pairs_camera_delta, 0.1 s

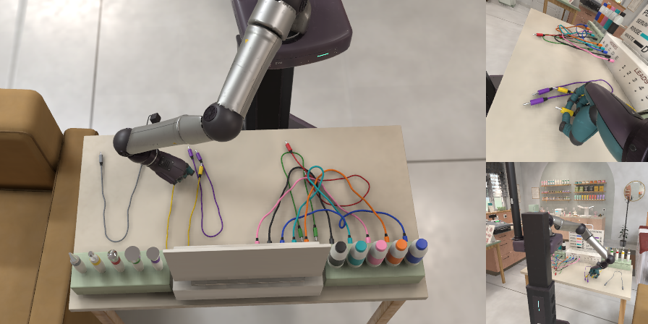R -188 27 1966, 12 25 96, 90 39 -21, 0, tips 18 36 106, 19 56 107, 7 45 63, -10 42 56, -22 42 51. Base. Camera 2581, -1 -44 -90

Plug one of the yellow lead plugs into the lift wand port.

position x=-17 y=-2 z=-43 rotation rx=+0.2 ry=+3.3 rz=+6.7 grip=+1 thumb thumb_x=+0 thumb_y=+8 thumb_z=-5 index index_x=+1 index_y=-9 index_z=-5 middle middle_x=+0 middle_y=+0 middle_z=+0 ring ring_x=-1 ring_y=+0 ring_z=+0 little little_x=+0 little_y=+0 little_z=+0 | base forward=+0 left=+0 turn_left=+0.0
